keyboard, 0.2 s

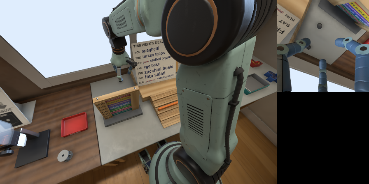R -91 435 430, -1 100 0, -92 -1 -40, 59, tips 0 -38 146, 32 19 146, -33 19 146. Base. Camera 692, 0 82 57, 100 0 0

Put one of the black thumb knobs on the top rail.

> d1 f46 w6 q3
